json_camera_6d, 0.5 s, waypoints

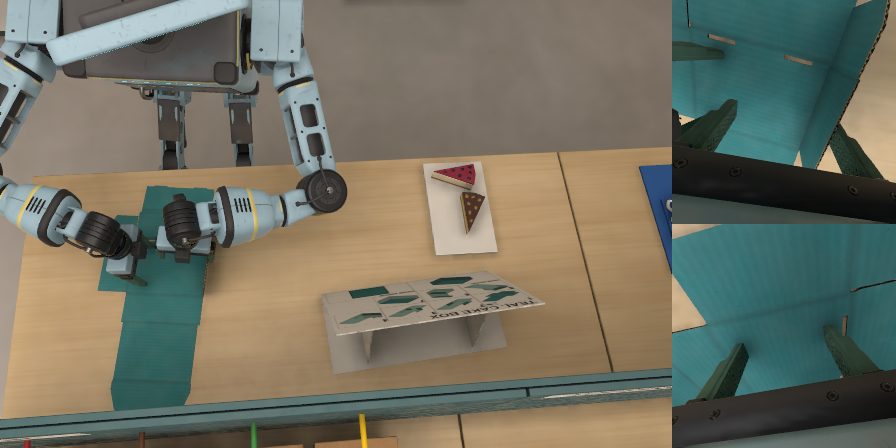R -462 96 1376, 16 38 91, 3 -93 38, 85. L -350 74 1336, -19 37 91, 98 9 17, 100. Base. Camera 2090, 5 -37 -93
{"right": {"position": [-0.462, 0.096, 1.376], "rotation": [-0.987, 0.031, 0.161, 0.032, -0.926, 0.376], "gripper": 0.085}, "left": {"position": [-0.350, 0.074, 1.336], "rotation": [0.025, -0.924, 0.381, 0.982, 0.094, 0.165], "gripper": 0.100}, "base": [0.000, 0.000, 0.000]}

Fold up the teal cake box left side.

{"right": {"position": [-0.463, 0.099, 1.385], "rotation": [-0.986, 0.029, 0.161, 0.035, -0.924, 0.382], "gripper": 0.085}, "left": {"position": [-0.350, 0.074, 1.336], "rotation": [0.026, -0.927, 0.375, 0.981, 0.095, 0.168], "gripper": 0.085}, "base": [0.000, 0.000, 0.000]}
